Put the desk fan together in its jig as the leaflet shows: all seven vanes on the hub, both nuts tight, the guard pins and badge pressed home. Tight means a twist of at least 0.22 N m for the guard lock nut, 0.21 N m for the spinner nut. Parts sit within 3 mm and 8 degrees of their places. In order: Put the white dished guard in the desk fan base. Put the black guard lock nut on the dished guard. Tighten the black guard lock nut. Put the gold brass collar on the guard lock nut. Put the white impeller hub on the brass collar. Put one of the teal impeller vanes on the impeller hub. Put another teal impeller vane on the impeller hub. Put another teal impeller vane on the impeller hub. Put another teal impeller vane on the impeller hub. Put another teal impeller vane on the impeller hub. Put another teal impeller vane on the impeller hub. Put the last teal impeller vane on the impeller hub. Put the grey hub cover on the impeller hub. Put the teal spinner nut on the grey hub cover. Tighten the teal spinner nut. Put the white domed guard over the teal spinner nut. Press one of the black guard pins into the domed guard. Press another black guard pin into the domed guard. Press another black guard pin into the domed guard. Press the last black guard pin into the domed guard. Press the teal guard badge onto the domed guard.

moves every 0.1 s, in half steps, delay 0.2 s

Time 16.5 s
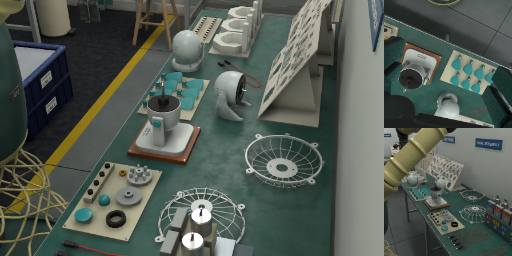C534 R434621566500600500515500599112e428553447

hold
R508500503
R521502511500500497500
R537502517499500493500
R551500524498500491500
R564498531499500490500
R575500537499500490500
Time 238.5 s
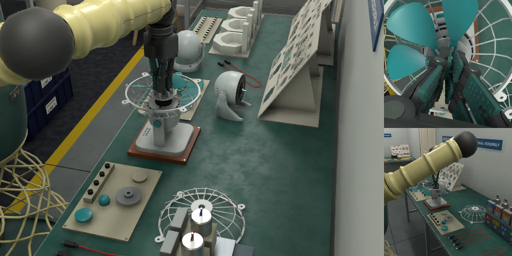C534 R479660536500600500576500435004e438579426

hold
hold
hold
hold
hold
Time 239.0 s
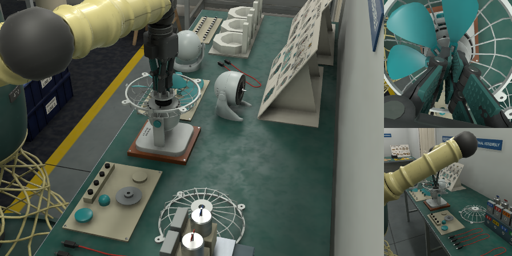C534 R479660536500600500576500435004e438579426

hold
R499488501500500500504
R496474501500500500507
R497460503
R498454510500504500503
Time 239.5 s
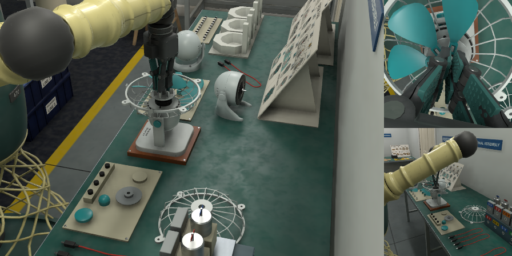C534 R479659536500600500576500435006e437579426

R496462531500512500500
R492476553500520500500
R488492573500528500500
R486502583499534499503
R484506590500534500500
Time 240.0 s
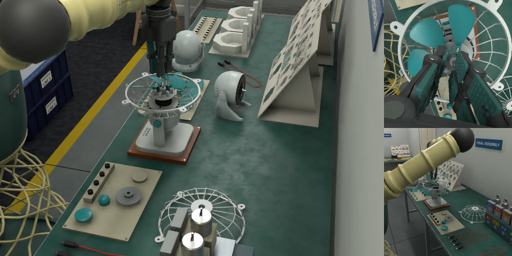C534 R478649543500600500570500428015e437573431

R486504591500534500500
R483502591500536500500
R480504594501536499500e510482585
R482506593501534499500
R487506590501534499504
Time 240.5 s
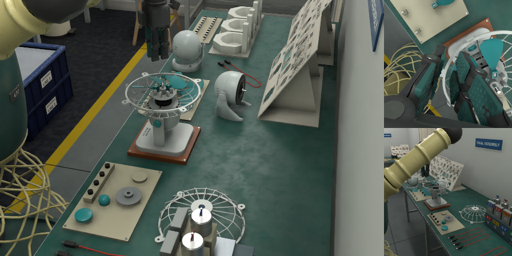C534 R473650569500600499539499408018e442564460

R486504586501534499500
R485504584501534499504
R488508584501532499500
R490516584501528499500
R496528585501524499500
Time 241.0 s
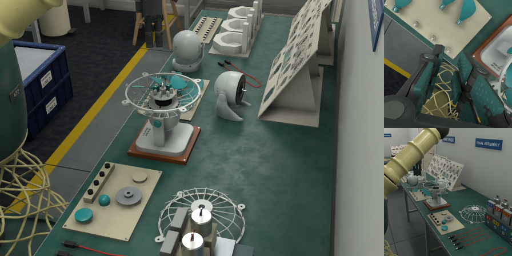C534 R469652594500600499507499400023e442561484

R498538583501520501500
R496542582501518501500
R495544578501518499500
R492542575501518499500
R493540569501516499500
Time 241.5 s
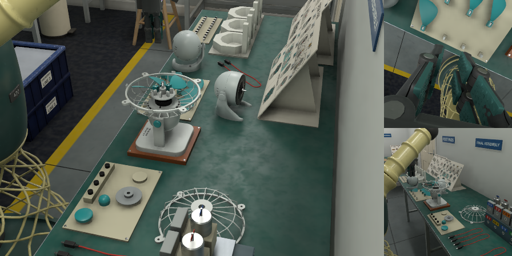C534 R468661617499600499486499401023e442566508

R496540552501512499500
R497540535501508499500
R499534517501504499500
R500528506e513524505
R500516500e514520495
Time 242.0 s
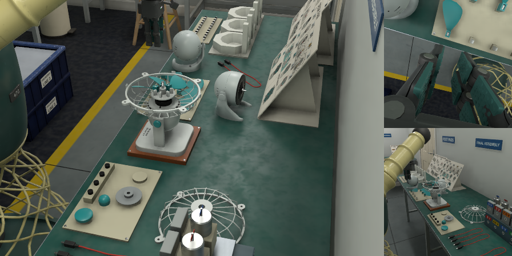C534 R467672632500600500474500403023e442573522

R500506500
hold
hold
hold
hold
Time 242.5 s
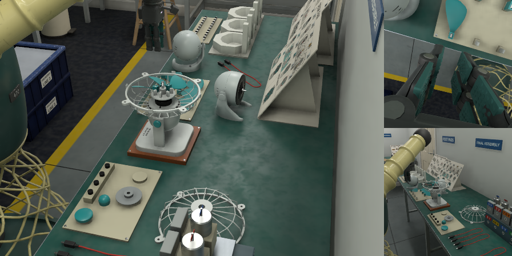C534 R467675632500600500474500403023e444575522

R500508500
R500520503
R500534503
R501542501
R499550499
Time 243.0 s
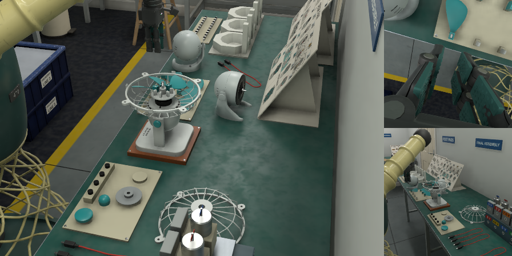C534 R467677633500600500474500403023e444576522

R499554499e518538502
R499552499e527550494
R501546499e521542497
R500534500e514532498
R499522501e511528498
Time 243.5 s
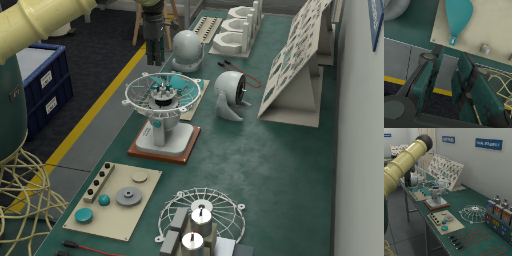C534 R467692632500600500474500403023e450587523

R500510500e507516496
hold
hold
R500500500
hold
